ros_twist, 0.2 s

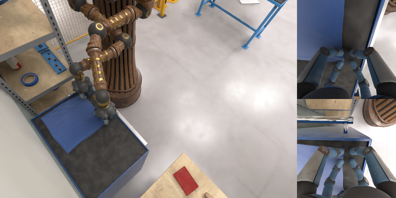R 660 -132 979, 1 -1 -100, -2 100 -1, 34, tips 0 -26 178, 28 0 179, 0 27 179, -26 0 178. L 833 50 978, 1 -1 -100, -100 -10 -1, 35, tips 0 27 179, 27 1 178, -1 -27 178, -29 0 179. Camera 1326 240 2147, -49 7 -87, -3 99 10

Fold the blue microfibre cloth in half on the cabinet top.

right_twist: {linear: {x: 0.026, y: 0.001, z: -0.001}, angular: {x: 0.00, y: 0.00, z: 0.00}}
right_gripper: {position: 0.025}
right_thumb: {thumb_x: 0.000, thumb_y: 0.016, thumb_z: 0.000}
right_index: {index_x: -0.019, index_y: 0.000, index_z: 0.000}
right_middle: {middle_x: 0.001, middle_y: -0.020, middle_z: 0.000}
right_ring: {ring_x: 0.012, ring_y: -0.002, ring_z: 0.000}
left_twist: {linear: {x: 0.001, y: -0.024, z: -0.003}, angular: {x: 0.00, y: 0.00, z: 0.00}}
left_gripper: {position: 0.023}
left_thumb: {thumb_x: 0.000, thumb_y: -0.021, thumb_z: 0.000}
left_index: {index_x: -0.026, index_y: 0.000, index_z: -0.001}
left_middle: {middle_x: 0.000, middle_y: 0.027, middle_z: 0.000}
left_ring: {ring_x: 0.027, ring_y: 0.000, ring_z: 0.000}
